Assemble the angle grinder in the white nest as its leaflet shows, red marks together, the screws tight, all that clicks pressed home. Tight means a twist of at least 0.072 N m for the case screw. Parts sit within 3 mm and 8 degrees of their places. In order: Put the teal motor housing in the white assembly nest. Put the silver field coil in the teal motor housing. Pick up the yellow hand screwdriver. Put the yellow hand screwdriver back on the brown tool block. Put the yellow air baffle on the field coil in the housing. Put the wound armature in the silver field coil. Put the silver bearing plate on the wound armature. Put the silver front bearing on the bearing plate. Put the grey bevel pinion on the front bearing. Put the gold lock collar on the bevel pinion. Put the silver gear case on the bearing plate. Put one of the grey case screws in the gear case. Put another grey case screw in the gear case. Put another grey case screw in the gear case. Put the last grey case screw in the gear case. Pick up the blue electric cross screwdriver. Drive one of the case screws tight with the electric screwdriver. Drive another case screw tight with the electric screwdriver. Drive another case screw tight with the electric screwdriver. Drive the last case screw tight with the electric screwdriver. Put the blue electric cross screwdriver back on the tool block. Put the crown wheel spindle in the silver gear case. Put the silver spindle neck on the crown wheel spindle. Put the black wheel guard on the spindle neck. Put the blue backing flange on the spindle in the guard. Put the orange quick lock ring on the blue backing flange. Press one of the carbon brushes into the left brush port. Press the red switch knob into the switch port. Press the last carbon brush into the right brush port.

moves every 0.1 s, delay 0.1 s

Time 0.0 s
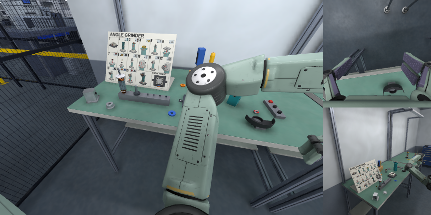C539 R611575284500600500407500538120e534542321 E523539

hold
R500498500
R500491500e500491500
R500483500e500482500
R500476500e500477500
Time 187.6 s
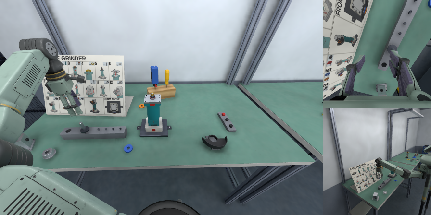C539 R398591354503600500542499409064e425557273 E509539

R462517500499493504500
R477510500500496503500
R493503501
hold
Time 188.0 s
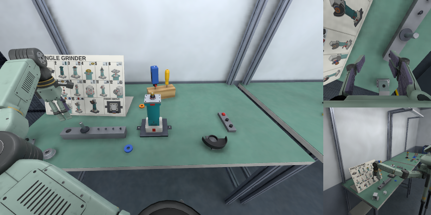C539 R387595353500600500548500412064e425559276 E509539

hold
hold
hold
R500500501
hold
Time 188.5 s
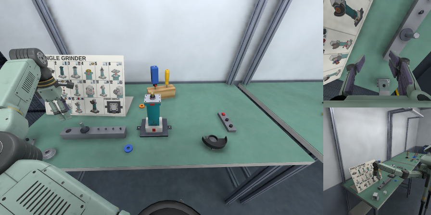C539 R387595353499600500548500412064e425559275 E509539

R500500501
hold
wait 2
B496504500
B488511500
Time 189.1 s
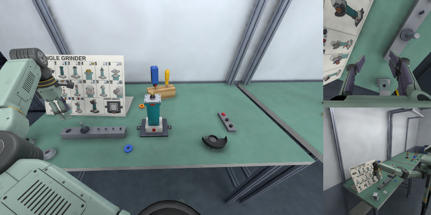C539 R387595354499600500548500412064e426559276 E509539

B479520500
B471527500
B465532500
B462536500
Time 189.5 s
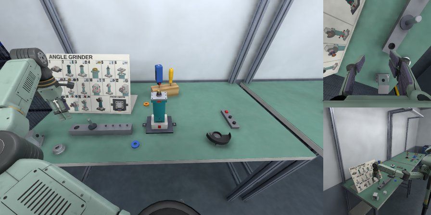C539 R387595354499600500548500412064e425559276 E509539

B461537500
R500501501 B461536500
B464533500
B470528500
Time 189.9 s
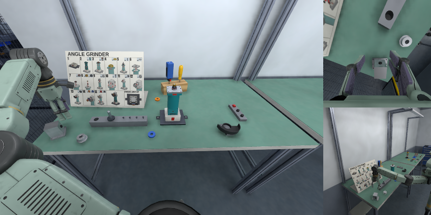C539 R387595354500600500548500412064e426559276 E509539

B476522499
B485514499
B494506500
hold
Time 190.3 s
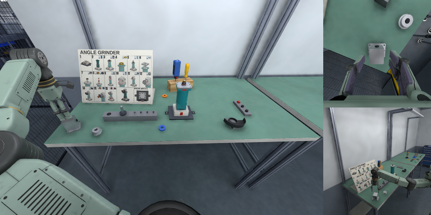C539 R387595354500600500548500412064e426559276 E509539

hold
hold
hold
hold
